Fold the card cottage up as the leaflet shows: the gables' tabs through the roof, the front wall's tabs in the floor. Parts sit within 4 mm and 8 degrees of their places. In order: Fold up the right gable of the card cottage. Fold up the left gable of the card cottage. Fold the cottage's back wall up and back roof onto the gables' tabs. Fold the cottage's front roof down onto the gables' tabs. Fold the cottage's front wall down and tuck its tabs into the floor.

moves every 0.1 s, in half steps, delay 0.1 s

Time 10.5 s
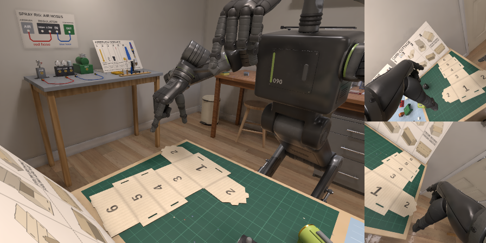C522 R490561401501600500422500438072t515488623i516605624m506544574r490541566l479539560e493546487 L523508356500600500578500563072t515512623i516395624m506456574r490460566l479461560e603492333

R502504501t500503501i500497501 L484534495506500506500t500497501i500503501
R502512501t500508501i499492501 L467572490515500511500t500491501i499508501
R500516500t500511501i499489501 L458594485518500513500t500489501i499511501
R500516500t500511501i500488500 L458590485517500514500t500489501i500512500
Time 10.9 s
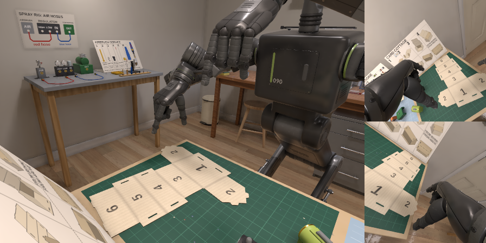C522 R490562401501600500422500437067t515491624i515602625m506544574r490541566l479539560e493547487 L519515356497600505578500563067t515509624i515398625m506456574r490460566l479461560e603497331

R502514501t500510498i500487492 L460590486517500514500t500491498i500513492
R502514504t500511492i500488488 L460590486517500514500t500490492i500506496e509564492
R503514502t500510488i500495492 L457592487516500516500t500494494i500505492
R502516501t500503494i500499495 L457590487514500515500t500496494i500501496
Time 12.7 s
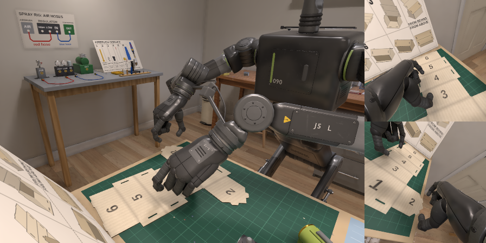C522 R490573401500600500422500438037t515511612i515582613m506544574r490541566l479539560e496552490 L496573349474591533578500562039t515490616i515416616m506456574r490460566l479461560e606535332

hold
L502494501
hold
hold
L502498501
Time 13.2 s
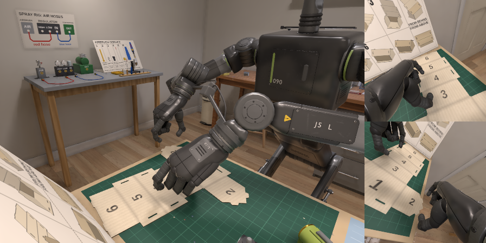C522 R490573401500600500422500438037t515511612i515582613m506544574r490541566l479539560e496552490 L496573349474591533578500563039t515490616i515416616m506456574r490460566l479461560e606535332

R502510501 L502506501
R502530501 L500522500
R502542501 L500532500
R502538501 L502532501
R502526501 L502524501
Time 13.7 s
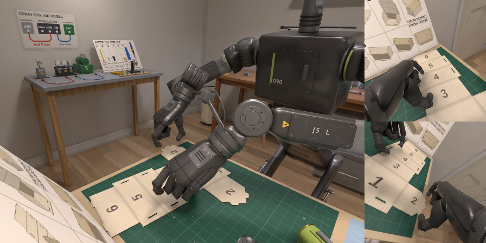C522 R490579401501600500422500438037t515511612i515582613m506544574r490541566l479539560e497554492 L496577349474591533578500562039t515490616i515416616m506456574r490460566l479461560e606537333

R502518501 L502518501
R502510501 L502510501
R502510501502500501500t501500501
Rt501500501 Lt499501500
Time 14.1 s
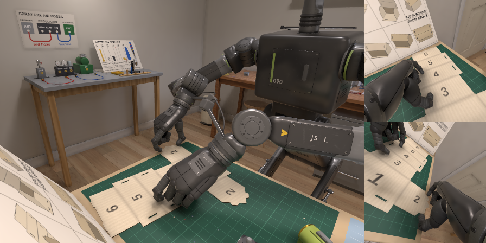C522 R490582401500600499422500438037t514511612i515582613m506544574r490541566l479539560e498555492 L496580349473590533578500562038t516490615i515416616m506456574r490460566l479461560e606539333

R500510500i500500501
hold
Rt502504496i501497496 Lt498501501
R502512501t502506495i501495495
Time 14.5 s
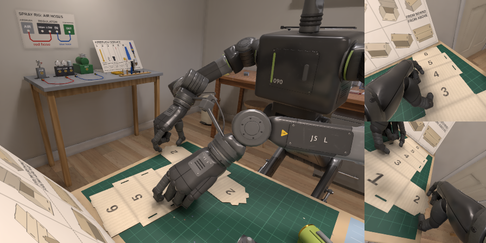C522 R490582401500600500422500438037t514511612i515582613m506544574r490541566l479539560e498555492 L496580349473590533578500563039t516490615i515416616m506456574r490460566l479461560e606539333

R502514501
Ri500499500 Lt498501501
Rt500504500i500495500m500500499r500500499l500500499 Li500499501
Rt500507499i501491499m500500497r500500497l500500497 L502506501
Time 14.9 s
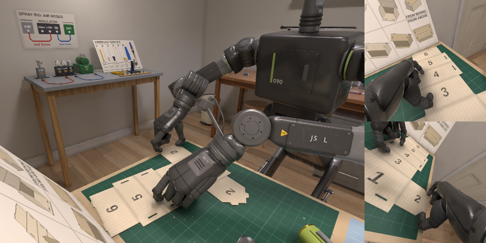C522 R490583401500600500422500437032t516515608i516581608m506544574r490541566l479539560e498556492 L496580349473590533578500562039t516490615i515416616m506456574r490460566l479461560e606539333

Rt501511499i502488498l501500497
Rm500500497r500500497 Li500499500
Rt501511498m500500497r500500497l501501497 Lt497501500
Rm500500497
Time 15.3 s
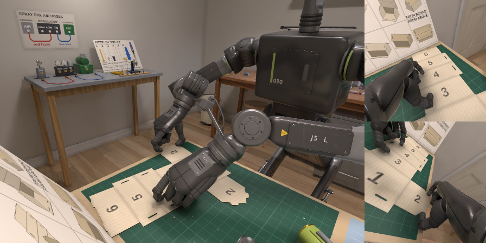C522 R490583401500600500422500438032t516515608i516580609m506544571r490540563l479539557e498556492 L496580349473590533578500563039t516491616i515416617m506456574r490460566l479461560e606539333

R502498501
R503484499m500500497r500500497l500500498e495488497
R504470498e491484492 Li499499500
R506458494
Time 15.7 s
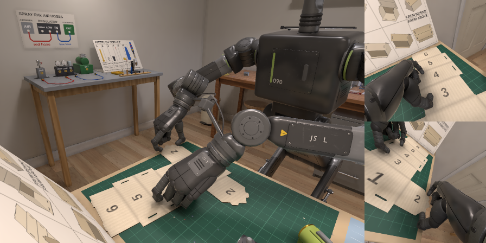C522 R490582401500600501422500438032t516515608i516580609m506544568r490540560l479540555e498555492 L496580349473590534578500563040t515491615i515416616m506456574r490460566l479461560e606539333

R509458492i501488497m500500497r500501498l500501498
R512458486
R516460484
R519462479m500501498r499501499l500501499
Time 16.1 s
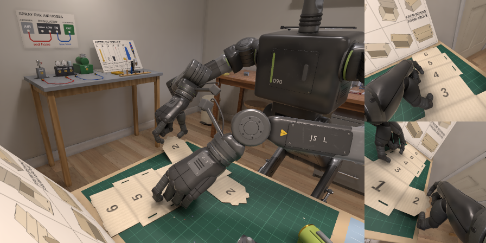C522 R492573399500600500422500438032t517515608i515580609m506544564r490541557l479541552e496552488 L496580349473590534578500562040t515491615i515416616m506456574r490460566l479461560e606539333

R517470482
hold
Rt499511498r500501499 Lt498500501
hold
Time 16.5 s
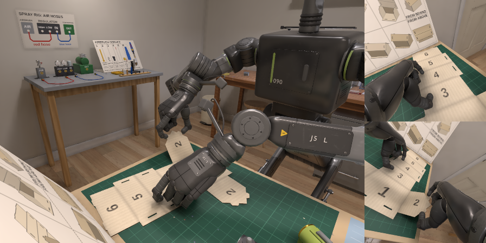C522 R494569396500600500422500438032t517515608i515580609m506545563r490542557l478542551e496550483 L496580349473590534578500562040t515491615i515415616m506456574r490460566l479461560e606539333

hold
R505494496t499506499i501494499 Li501500500
R505490499498500499500t500500499i500499500
R500492537487502490500t500499501i500501502
R489502579478504483500t500498503i500502503
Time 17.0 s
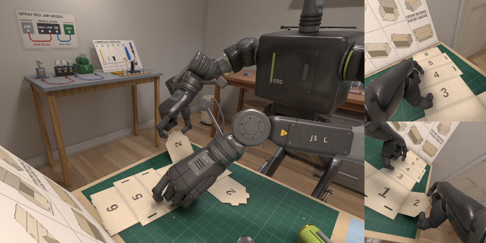C522 R495568396500600500422500438032t517515608i515580609m506545563r490542556l478542551e496550482 L496580349474590534578500562040t515491616i515415616m506456574r490460566l479461560e606539333

R488524597473502480500t499495507i499505507m500499505r500499502l500500502
R494544582473500480500m500498507r500498506l500499503e531512650
R504554546483500486500i500502503m500498508r500499505l501497504e529510598
R509548508492500493500t499498502m500500506r500499503l501498505
